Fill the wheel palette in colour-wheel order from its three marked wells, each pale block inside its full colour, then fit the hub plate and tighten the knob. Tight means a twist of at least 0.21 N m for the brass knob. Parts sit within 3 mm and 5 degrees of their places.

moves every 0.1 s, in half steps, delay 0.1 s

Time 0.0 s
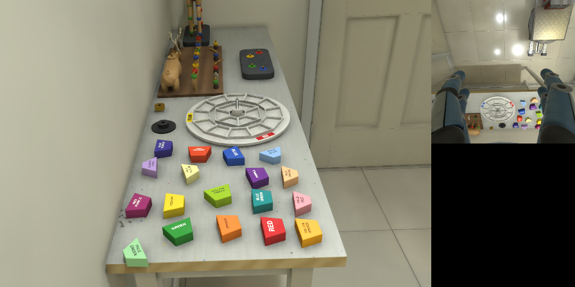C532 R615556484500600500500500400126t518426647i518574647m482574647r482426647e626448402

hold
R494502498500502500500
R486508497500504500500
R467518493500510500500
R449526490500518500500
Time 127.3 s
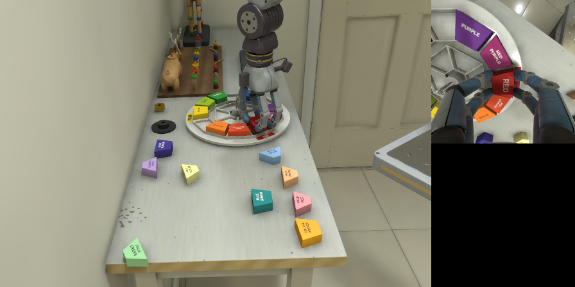C532 R521628476500600500553500415033t518475646i518525646m482524646r482475646e549478450

R500510500
R500508500
hold
hold
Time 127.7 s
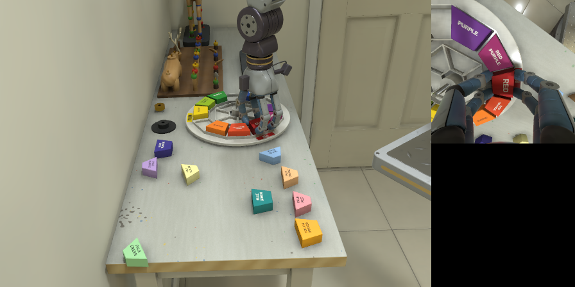C532 R521629476500600500553500415034t518475646i518525646m482524646r482475646e548479451

hold
Rt500504499i500494499m500495499r500505499
Rt500501500i500499500m500499500r500501500
Rt500499500i500501500m500501500r500499500
hold
Rt500499500i500501500m500501500r500499500
Rt500499500i500501500m500501500r500499500
Rt500495500i500504500m500504500r500496500
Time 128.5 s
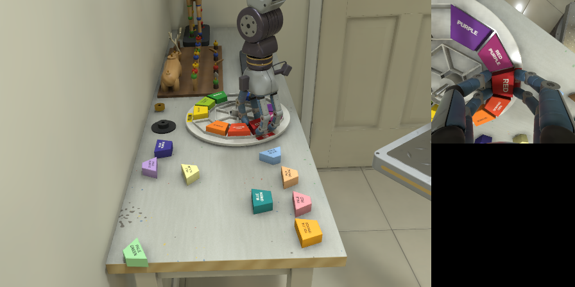C532 R521629476500600500553500415037t518473646i518527646m482526646r482473646e548480451

Rt500496500r500496500
Ri500504500m500504500
Rt500499500m500503500
Rt500499500
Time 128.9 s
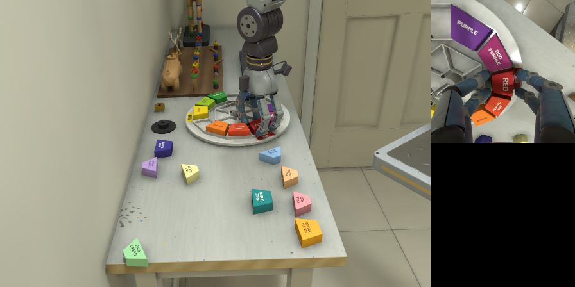C532 R521629476500600500553500415047t518468646i518531646m482531646r482469646e548479451

Ri500501500
Rm500501500
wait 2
R502490500
R502476498
R502466494500504500500
R501464490500508500500
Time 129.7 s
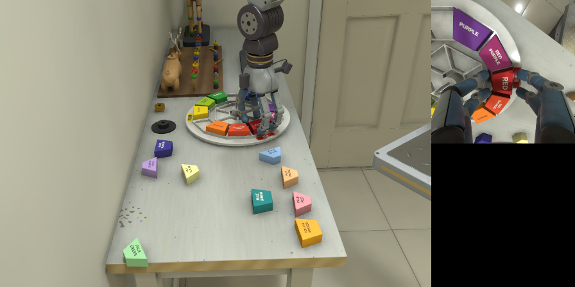C532 R521626476500600500553500415047t518468646i518532646m482531646r482469646e550476449

R502474480500514500500
R503488468500520500500
R508498453500530498500
R510500445500536500500
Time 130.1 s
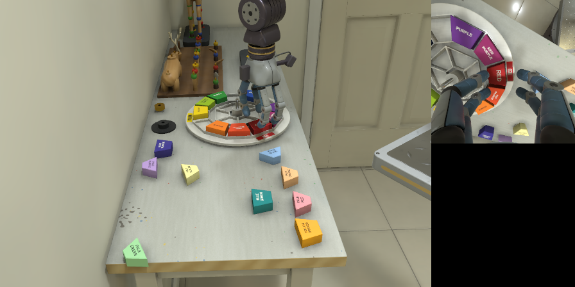C532 R522622471500600500542500409047t518468646i518532646m482531646r482469646e550472445

R509500441500538500500
R509502441500538500500
R509500443500538500500
R509500443500538500500
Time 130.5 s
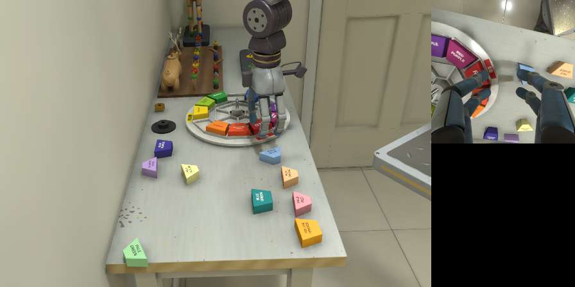C532 R524622458500600500516500401047t518468646i518532646m482531646r482469646e548469439

R509500443498538500500
R509500443498536500500
R511500443500538500500
R509500443500538500500
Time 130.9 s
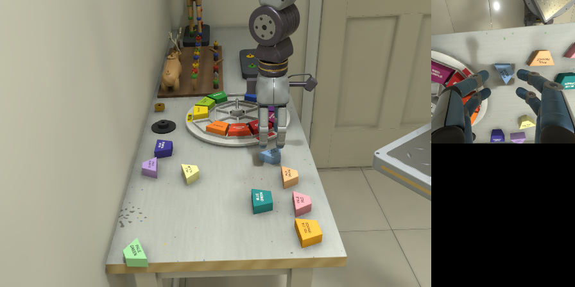C532 R526622447500600500489500401047t518468646i518532646m482531646r482469646e546467433

R509500443500538500500
R509500443498538500500
R507500441500538500500
R507500441500538500500
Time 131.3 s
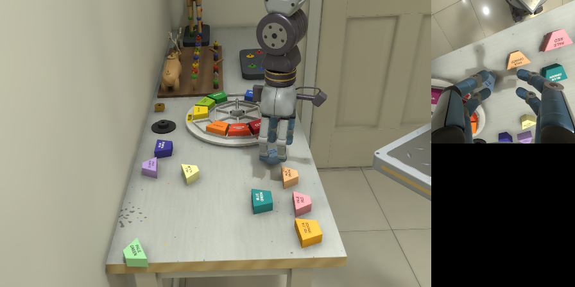C532 R528622435500600500462500408047t518468646i518532646m482531646r482469646e543466426

R509500441500538500500
R511498443500538500500
R509498443500536500500
R509498443500538498500
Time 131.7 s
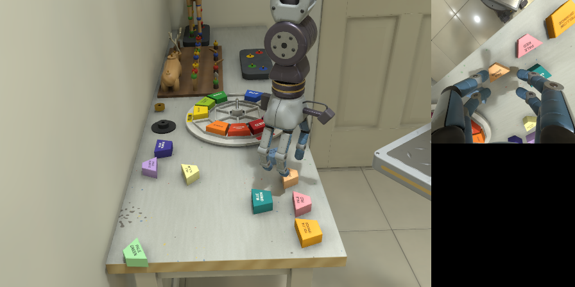C532 R530622422499600500438500421047t518468646i518532646m482531646r482469646e541465417

R507500443500538498500
R509498443500538500500
R507498443500538500500
R507498443498538500500
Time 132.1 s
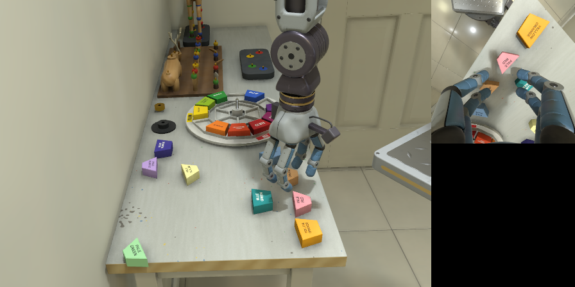C532 R532622410500600501419501441047t518468646i518532646m482531646r482469646e538465407

R507500443498536502500
R507500443498536502500
R509500443498538500500
R507500443498538500500
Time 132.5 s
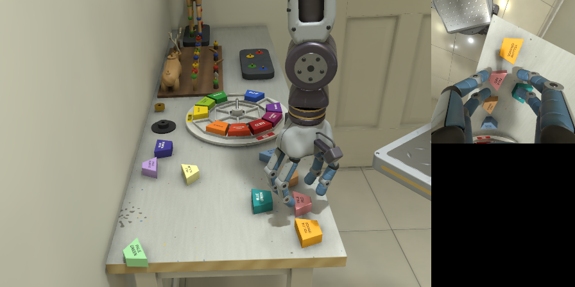C532 R534622398500600500406500465047t518468646i518532646m482531646r482469646e537465397

R508498449500534500500
R507500457500528500500
R506512471500520500500
R505524484498512500500
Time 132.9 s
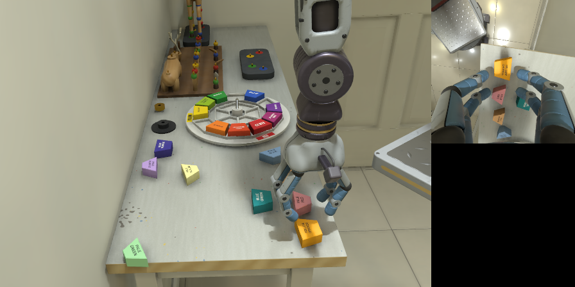C532 R535622388500600501401500487047t518468646i518532646m482531646r482469646e536465388

R501526492
R500522498
R500514500500500500500
hold
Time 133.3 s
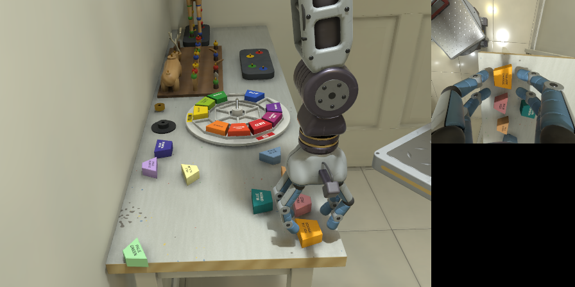C532 R536627387500600500400500490047t518468646i518532646m482531646r482469646e532470387

hold
hold
R500502502
hold
hold
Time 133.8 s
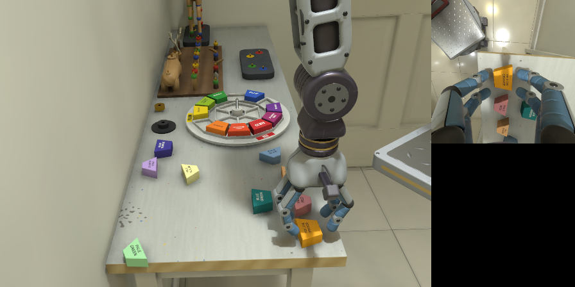C532 R536628387500600500400500490047t518468646i518532646m482531646r482469646e531470387

hold
R500502500
R500506500
R500512500
R500516500500502500500
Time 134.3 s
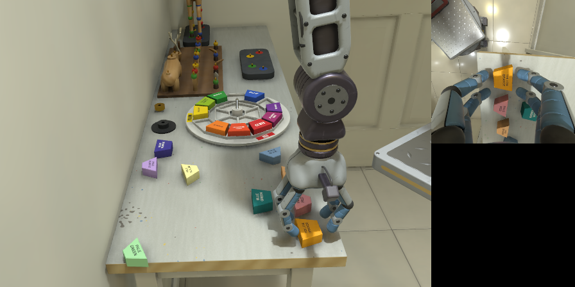C532 R536629387500600500400500490047t518468646i518532646m482531646r482469646e530472387

R500518500
R500518500
R500514502
R500508502
